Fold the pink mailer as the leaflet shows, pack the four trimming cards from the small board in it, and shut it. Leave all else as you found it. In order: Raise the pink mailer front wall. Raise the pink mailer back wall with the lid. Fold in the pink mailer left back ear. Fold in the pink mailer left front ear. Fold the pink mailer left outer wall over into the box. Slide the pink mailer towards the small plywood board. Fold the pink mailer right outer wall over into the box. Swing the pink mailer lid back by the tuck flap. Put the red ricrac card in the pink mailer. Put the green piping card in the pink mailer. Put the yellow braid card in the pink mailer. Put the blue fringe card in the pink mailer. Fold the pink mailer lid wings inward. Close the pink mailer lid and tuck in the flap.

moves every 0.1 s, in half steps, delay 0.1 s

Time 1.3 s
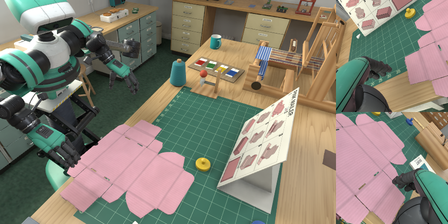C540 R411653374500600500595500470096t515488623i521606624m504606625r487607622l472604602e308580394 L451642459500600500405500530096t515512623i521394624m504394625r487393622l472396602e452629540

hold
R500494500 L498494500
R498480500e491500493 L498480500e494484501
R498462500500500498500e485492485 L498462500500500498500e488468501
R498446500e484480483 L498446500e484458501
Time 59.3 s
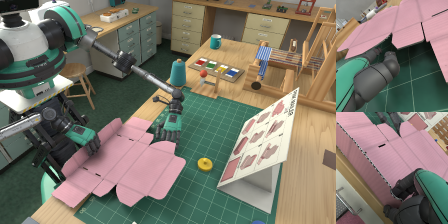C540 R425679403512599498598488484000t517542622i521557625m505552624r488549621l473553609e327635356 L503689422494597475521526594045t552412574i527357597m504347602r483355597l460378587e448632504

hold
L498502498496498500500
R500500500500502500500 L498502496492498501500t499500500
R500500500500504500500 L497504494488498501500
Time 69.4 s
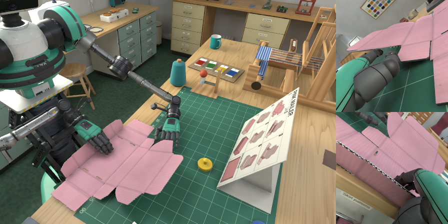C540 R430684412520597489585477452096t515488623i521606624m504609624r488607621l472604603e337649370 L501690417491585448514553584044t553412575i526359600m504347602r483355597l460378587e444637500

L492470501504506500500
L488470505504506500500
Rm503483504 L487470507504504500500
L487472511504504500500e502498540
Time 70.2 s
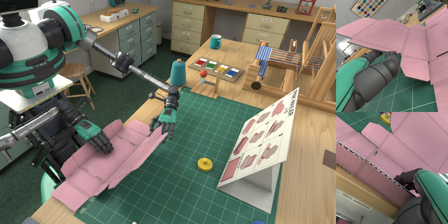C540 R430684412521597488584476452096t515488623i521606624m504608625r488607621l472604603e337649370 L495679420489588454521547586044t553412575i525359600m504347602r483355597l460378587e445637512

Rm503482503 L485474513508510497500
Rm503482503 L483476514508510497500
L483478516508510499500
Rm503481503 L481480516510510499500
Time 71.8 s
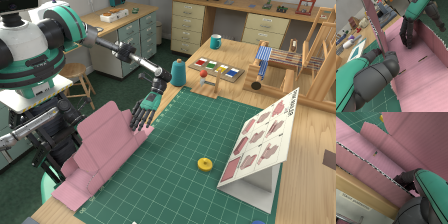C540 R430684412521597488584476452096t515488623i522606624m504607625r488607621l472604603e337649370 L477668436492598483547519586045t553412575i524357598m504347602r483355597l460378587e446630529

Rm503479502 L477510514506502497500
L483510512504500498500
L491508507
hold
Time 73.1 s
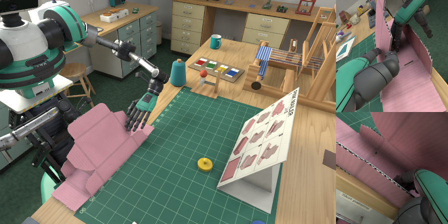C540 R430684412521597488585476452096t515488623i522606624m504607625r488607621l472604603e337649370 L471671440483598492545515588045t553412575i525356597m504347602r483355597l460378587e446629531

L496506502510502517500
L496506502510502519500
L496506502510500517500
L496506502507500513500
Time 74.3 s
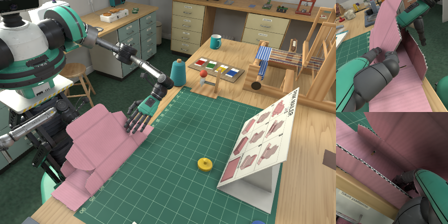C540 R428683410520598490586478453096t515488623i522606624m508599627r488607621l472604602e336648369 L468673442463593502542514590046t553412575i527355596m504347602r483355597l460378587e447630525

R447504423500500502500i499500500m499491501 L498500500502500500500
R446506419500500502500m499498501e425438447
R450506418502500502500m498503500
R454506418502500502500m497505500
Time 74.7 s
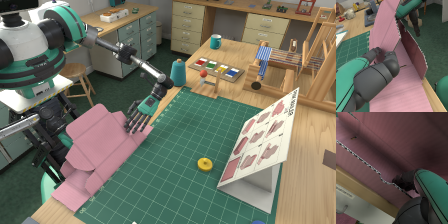C540 R418682396521597489586476455096t515488623i521606624m508591627r488607621l472604602e322640360 L468673442463593503542514590046t553412575i526355596m504347602r483355597l460378587e447630525

R454504418m497507499
R452502418m497508499
R454500418m496507499
R456498418m497507499
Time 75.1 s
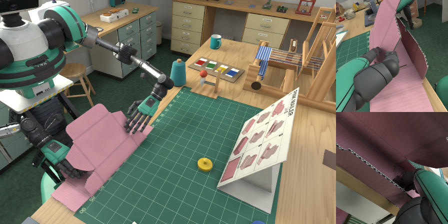C540 R409683380520597490586477454096t515488623i521606624m504600626r488607621l472604602e308625353 L468673441463593503542514590046t553412575i527355595m504347602r483355597l460378587e447630525

R458498419m500505499
R459500423
R466500435 L496504502500502498500
R475500452 L492508505498502496500
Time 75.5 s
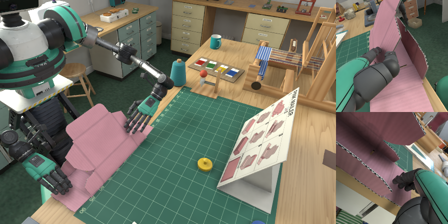C540 R401683364520597490586477454096t515488623i521606624m504606625r488607621l472604603e298608350 L468673442463593503542514590046t553412574i527355595m504347602r483355597l460378587e447630525

R488500475 L489514507497502492500
L489516507495500490500
L487518509495500488500
L487520509495502488500
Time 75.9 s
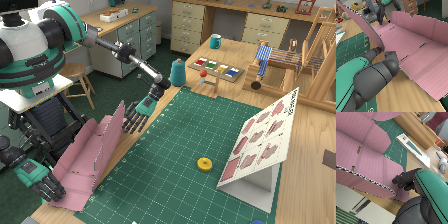C540 R398683360520597490586478454096t515488623i521606624m504606625r488607621l472604603e296602350 L466676443469595500543514589045t553412575i527356597m504347602r483355597l460378587e445630530

L489522507495502486500
L490522505493502487500
L490522505493502487500
L492522505493502487500
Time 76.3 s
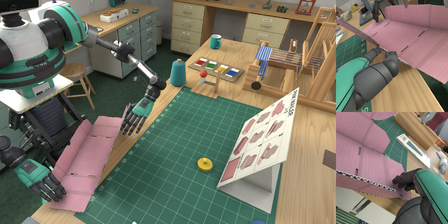C540 R398683360520597490586478454096t515488623i521606624m504606625r488607621l472604602e296603350 L464680444477597496546514588046t553412574i527355595m504347602r483355597l460378587e443631533

L494520503495504488500
L498516502497504492500
L500508500498502496500
hold
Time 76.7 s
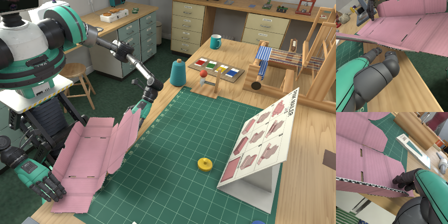C540 R398683360520597490586478454096t515488623i521606624m504606625r488607621l472604602e296603350 L464684444483598494549514586045t553412575i527356597m504347602r483355597l460378587e442632536

hold
hold
R497494492500496500500t500505501i500491501m500494500r500493500l500496502 L500500504500494500500
R495490484500490502500t500511501m500489500r500488500l500492504 L501500508498488498500
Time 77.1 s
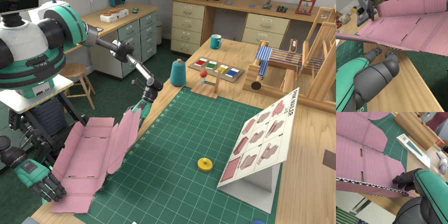C540 R398683360520597490586478454096t515488623i521606624m504606625r488607621l472604603e296603350 L464684444483598493548514586046t553412575i527356597m504347602r483355597l460378587e441632536

R494482476501482506500t500508501i500492501m500489500r500494500 L501498514496482498500
R496480474503478508500t500506500i500496500m500495500r500495500 L501498516494478497500
R499478472503476508500t500504501i500496501 L501498516492476497500
R501482472503476510500t500513501i500492501m500498500 L499498512490476497500
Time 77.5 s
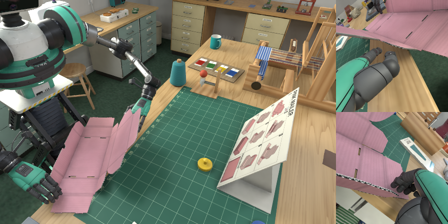C540 R397680355517598493592482465082t515498624i521595625m504595625r488597621l472596606e294596350 L464684447487598488537516592045t553412575i527356597m504347602r483355597l460378587e439631542

R508482473503476510500t500501500i501500500m500499500 L499496508490476499500
R514486475503476510500t500497499i500502499 L498498504490476499500
R524488478501478510500 L498498502490476497500e487480533
R534490477501478512500 L496498500490476497500
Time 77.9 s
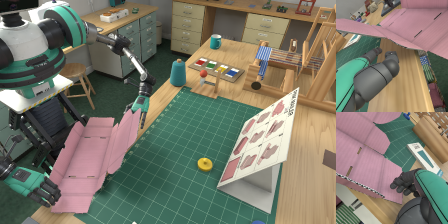C540 R399677350511599497597489481078t515501625i521594625m504594625r488595621l472596606e294594350 L464683448491597479521523595045t553412575i527356597m504347602r483355597l460378587e435628550

R542490478501480512500 L496498500490476497500
R547494482501482510500 L494498501488476497500
R549498487501484508500 L494498499488476497500
R552502493501488508500 L492498497488478497500
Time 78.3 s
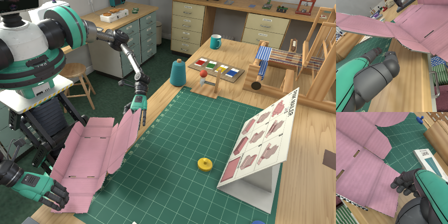C540 R407675346504600499600496494080t515499624i521594625m504594625r488595621l472596606e299603348 L464683448497595470505530595045t553412574i527356597m504347602r483355597l460378587e432624556

R552506499501492506500e552546493 L493500495488478497500
R551508503500496504500 L491500493488478497500
R541510504498498502500 L493500495490482499500
R531508505 L493498495492488499500
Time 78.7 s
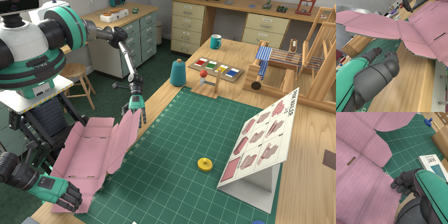C540 R417677346500600500600500499080t515499624i521594625m504594625r488595621l472596606e309613347 L462682446504593463491538592045t553412575i527356597m504347602r483355597l460378587e430622560

L496500496494494499500
R504500500500500500500
hold
R500500500
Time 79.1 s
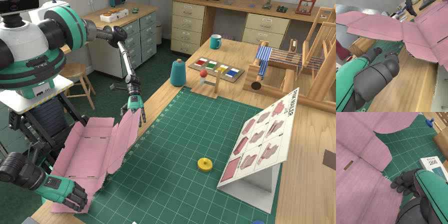C540 R420677346499600500600501500080t515499624i521594625m504594625r488595621l472596606e313616347 L462682445506591459488541590046t553412574i527356597m504347602r483355597l460378587e429621561

hold
R500506502
R500514500
R500522500 L500498500
R500526500
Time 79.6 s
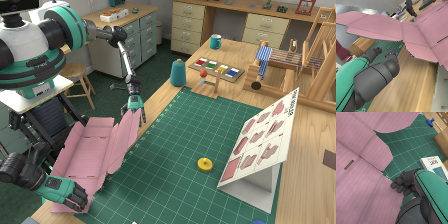C540 R420679346499600500600501500080t515499624i521594625m504594625r488595621l472596606e313616347 L462682445506591460488541590045t553412575i527356597m504347602r483355597l460378587e429621561

R500524500
R496524500
R496522500m500503501
R496518498
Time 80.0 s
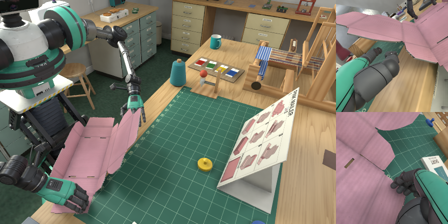C540 R421681346501600499600499499079t515499624i521594625m504592624r488595621l472596606e314617348 L462682446506591459488541590045t553412575i527356597m504347602r483355597l460378587e429621561

hold
Rt500501501m501504502
R496516500t500501501m500504502
Rm500505502
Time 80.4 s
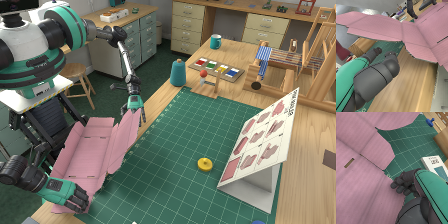C540 R421680346501600499600499499079t515499624i521594625m504593625r488595621l472596606e314617348 L462682446506591459488541590045t553412574i527356597m504347602r483355597l460378587e429621561

R496516500
hold
Rm500505501
Rm500506501
hold
Rt500499499
R498516500
Rm500507501 L504500498
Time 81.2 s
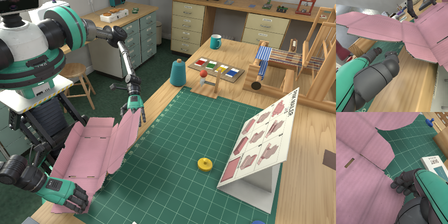C540 R420680346501600499600499499079t515500625i521594625m504593625r488595621l472596606e313617348 L462682446506591459488541590046t553412574i527356597m504347602r483355597l460378587e429621561

R500516502500502504500 L510502497
R500516502500504504500 L518502494500502500500
R502516504502506504500 L528500493500506500500
R505516506502508504500m500508501 L535500493500508500500
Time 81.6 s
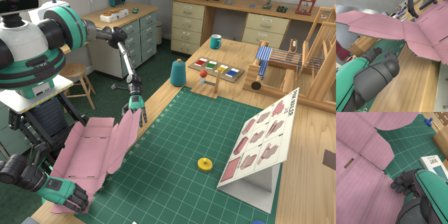C540 R421680346501600499600499498079t514499624i521594625m504593625r488595621l472596606e313617348 L464682445505591459489541591045t553412575i527356597m504347602r483355597l460378587e429622560

R507516507502508504500 L541500490500510500500
R507516509500510504500t502500501 L541500488500510502500
R507516511503510506500m500510501 L539500488500510502500
R507516511503510506500t503502501 L539502490500508500500
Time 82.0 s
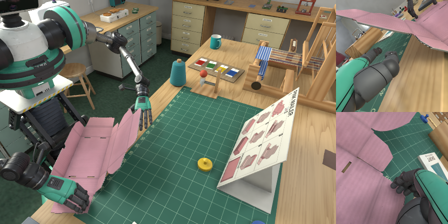C540 R422680348501600499600498490081t514497624i521594625m504592625r488595621l472596606e314618348 L472682443502591459496541591045t553412575i527356597m504347602r483355597l460378587e431629554

R507516509502508504500 L539502488500508500500
R505516510502508504500m500510500 L539500488502510500500
R505516512502510504500t503503500 L539500486502510500500
R507516511502510504500 L539502488500510500500
